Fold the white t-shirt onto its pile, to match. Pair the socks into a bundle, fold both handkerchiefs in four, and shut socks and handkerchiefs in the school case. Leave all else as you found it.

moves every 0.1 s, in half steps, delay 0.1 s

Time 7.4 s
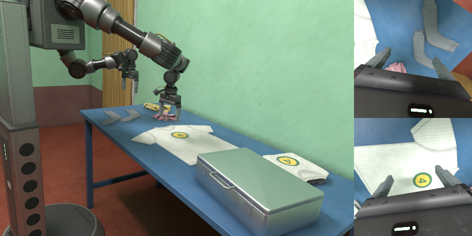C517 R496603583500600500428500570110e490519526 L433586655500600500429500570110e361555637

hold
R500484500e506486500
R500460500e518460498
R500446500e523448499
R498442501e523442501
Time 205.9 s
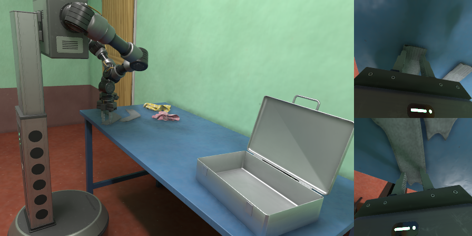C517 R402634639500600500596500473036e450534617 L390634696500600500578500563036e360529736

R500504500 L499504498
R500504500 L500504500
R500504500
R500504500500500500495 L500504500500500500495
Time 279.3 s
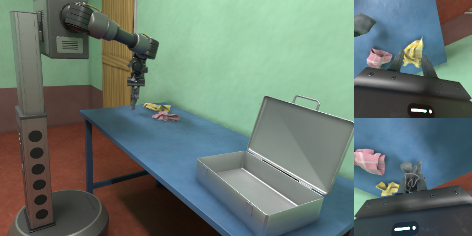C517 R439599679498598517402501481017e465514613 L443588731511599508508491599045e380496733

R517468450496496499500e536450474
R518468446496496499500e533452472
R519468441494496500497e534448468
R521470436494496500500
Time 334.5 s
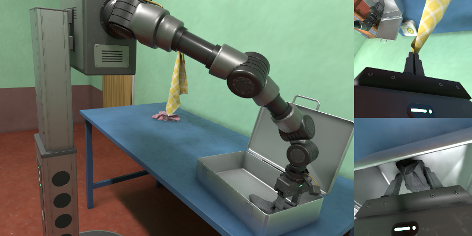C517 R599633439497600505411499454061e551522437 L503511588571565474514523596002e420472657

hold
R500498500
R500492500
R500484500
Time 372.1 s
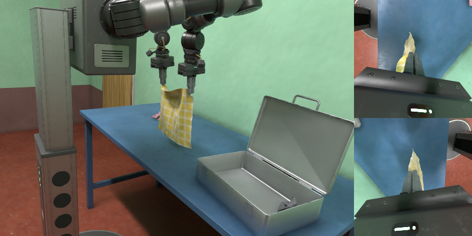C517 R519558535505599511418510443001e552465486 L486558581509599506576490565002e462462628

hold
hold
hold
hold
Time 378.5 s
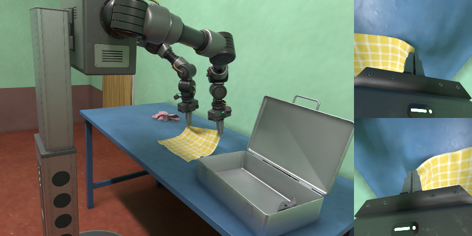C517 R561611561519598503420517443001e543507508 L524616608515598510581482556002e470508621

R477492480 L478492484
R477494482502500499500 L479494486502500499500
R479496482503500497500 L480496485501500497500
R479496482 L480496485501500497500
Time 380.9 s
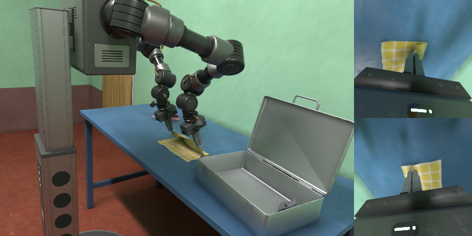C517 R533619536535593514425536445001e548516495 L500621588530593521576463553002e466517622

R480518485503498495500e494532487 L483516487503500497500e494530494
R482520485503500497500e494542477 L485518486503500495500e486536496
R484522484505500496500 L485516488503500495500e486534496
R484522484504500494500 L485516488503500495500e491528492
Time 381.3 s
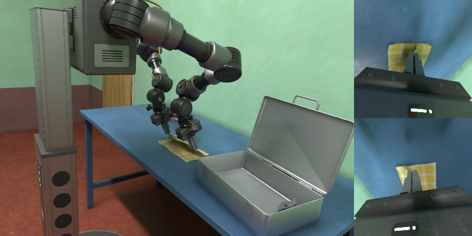C517 R529623533537591516426540446001e546522493 L496625586533592523575460553002e465523620

R483522487504500494500 L484518489504500494500e494526489
R483524487503500497500 L485518488
R485524488503500497500e491534480 L486518490503500497500
R485526488505500496500e492542469 L486520490503500495500
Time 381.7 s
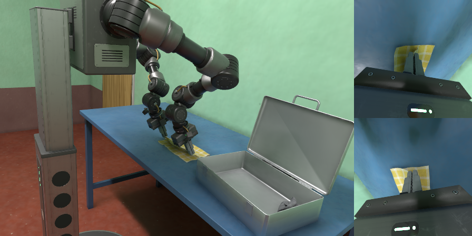C517 R525628530540590519427544447001e544530490 L493629583536590525574456552002e463530618

R488524489505498496500e492534475 L488520489503500495500e487530494
R491514492 L492512494503500497500e489524497
hold
hold
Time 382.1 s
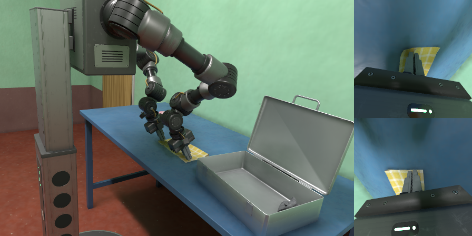C517 R523632528542588521429547448001e543535487 L491632581538588527572453551002e462534617

hold
R500496500 L502498499
R503482501 L505486503
R506466504499502498500 L508472504
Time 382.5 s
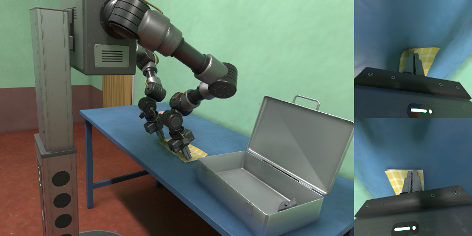C517 R523632528542588521429546448001e543535487 L491632581539588527572453551002e461534617

R506460504 L506468506
R506464504 L506472504
R503470501 L505478503
R502476499 L503482501
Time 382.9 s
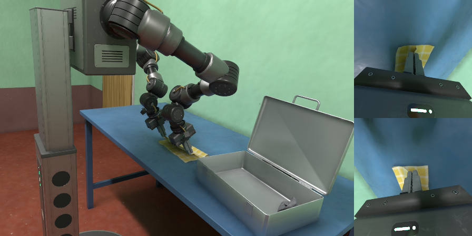C517 R524624529542588521429547448001e544532487 L492626582539588527572453551002e462531618

R500484500 L500486500
R500490500 L499492498498498501500
R497496499 L497498497
R492500496502500499500 L492500496501500502500
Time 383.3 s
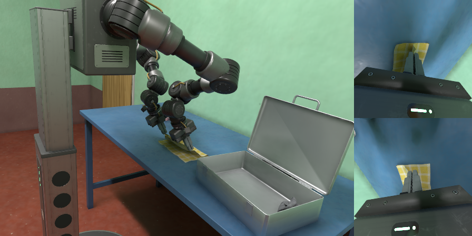C517 R524621529542588521429547448001e544531489 L492623582538588527572453551002e463530619

R486504490e495500510 L489502491
R483506487e493498517 L486504490
R485508488e492504513 L486506490
R486510490 L487506494
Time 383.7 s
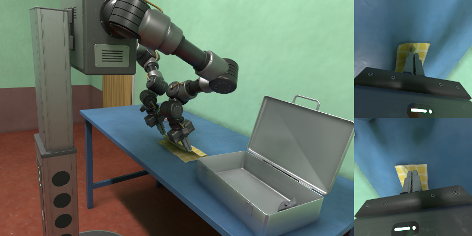C517 R521621527543588522429547448001e543531491 L490624581538589527573454551002e463532617

R491512492 L492506494
R494514494 L494508496
R494516494 L497514497
R496518495 L497516497
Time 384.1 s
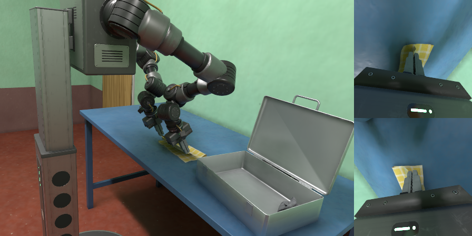C517 R520624525543588522429547448001e542533491 L488625579538589527572454551002e463533616

R497522497 L497518497e499506496
R497526497 L497520499e499506496
R497528497 L497524499e496508499
R497526499 L499524498
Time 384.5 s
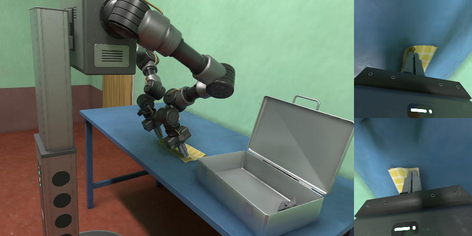C517 R519629525543588521429547448001e541536489 L488630579538589527572454551002e462535615

R500516500 L499514498
hold
hold
hold
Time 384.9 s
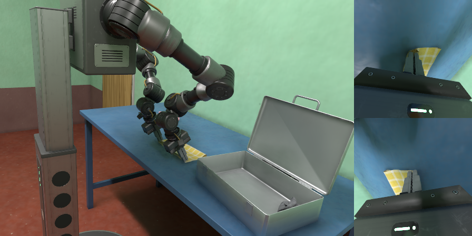C517 R519632524543588522429547448001e541536488 L488632579538589527572454551002e461536615

R497500499500500500514 L498498501499500498507
R497498499500500500513 L497498499499500498513
R495498497 L495500497
R497498497500500500516 L494498496500500500506
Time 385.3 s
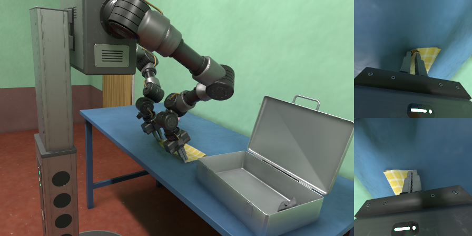C517 R518632524543588521429547448001e541537488 L487632578538588527572453551015e461536615

R494496496 L494498494
R494496496500500500507 L492498494
R492496496 L489498493
R492496494 L487498492
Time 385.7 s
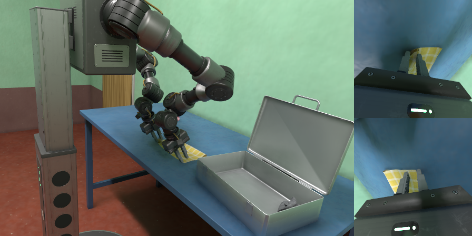C517 R517631523542588521429547448020e541537488 L486632577538588527572453551018e461537615

R489494493499498503500 L484498489
R489492491 L483496487500500500505
R492490494501500502500 L485496488
R492490496501500502504 L489496493499500503504
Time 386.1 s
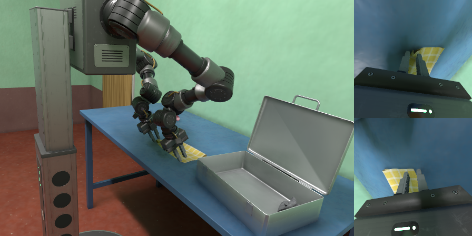C517 R515630522541589521428546447020e541538487 L482631575538588526572453551018e460539613

R497484499499498504500 L493490498
R501476502497496505506 L499480503497500503500e509484503
R505468503497494505500e520466504 L499470504497500505503e524468503
R508462504496490508500 L500462506497500505506e532452502
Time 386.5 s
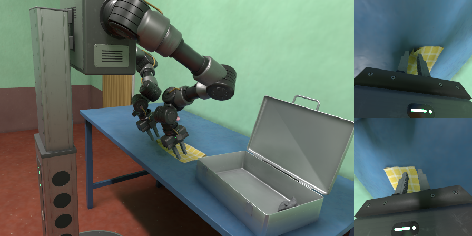C517 R515626522538590522428543446026e542536487 L481628575537590525573456552022e461539613

R508460506494488508500 L501458508497500505500e537440503
R508462506492486507504 L499458511496500506503e532436506
R508468506491484505500 L499458511496500506500e528436508
R508476506491484505500 L498464513496500506500e521438508
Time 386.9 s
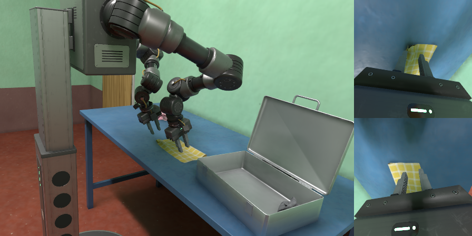C517 R517617523531593521431537437030e547527487 L481619577533592522575460553030e467527614

R508488506491486505500 L498472513498500507500
R508494506491486505500 L500474513498500507500
R508496506492484503500 L499476515497500505500
R507496508492484503505 L499478521497500505503
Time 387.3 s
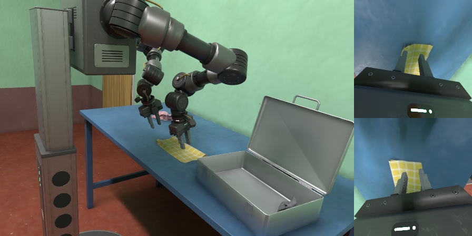C517 R519615524526595518439530427030e550521485 L481612580529594520577465554030e470515618

R506496506491482503500 L499478523497502505500
R508496506491482503500 L499478523496502506500
R508496506492482503500 L498480526497500505500
R508498506493482504500 L499480528497500505500
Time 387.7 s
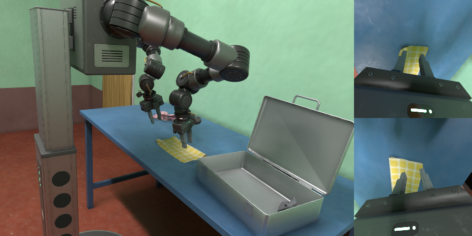C517 R520614525522596515448524418035e551519484 L481608584526595518578468554033e467511624

R508498506493480504500 L497480530498502507500
R509498508492478503500 L499478534498502507503
R509496508492478503503 L498480539497502505500
R509496508492478503500 L498480539497502505503
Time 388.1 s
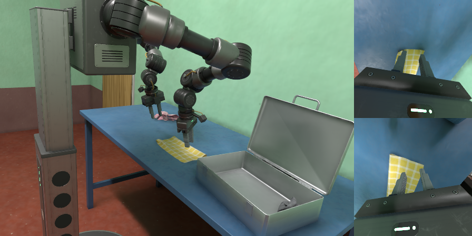C517 R522614527517598512460518410035e552517484 L480603591522596517580473553036e462506631

R509498508492476503500 L499482540500504506500
R509498508492474503500 L499482542500504506500e471470533
R509498508493474504496 L500484544497502505500e466468532
R509498508493474504497 L499484547498502507500e464476531
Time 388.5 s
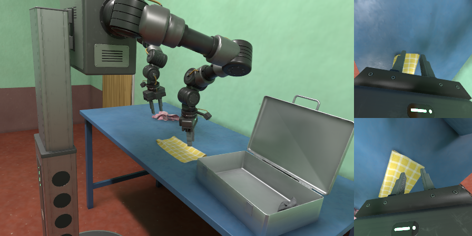C517 R524613528513599509477512403038e552514484 L480600600518597515583477551037e455500639

R509498508492474503500 L497484549500504506504e464478531
R511498507492472503500 L496486552500504506500
R509498508495472504500 L497488554498504507500
R511498509495470504500 L497488556498504507500
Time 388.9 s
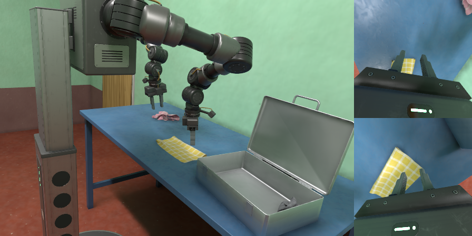C517 R526613530509599506499506400035e553511485 L479596612513598514585482549041e445494647

R511498509495470504500 L498488558500504506500
R511498509495470504500 L499488559500504506500
R509500508495468504500e499482515 L497490562500504506503
R509500508495468504500e499484515 L498492564500504506500
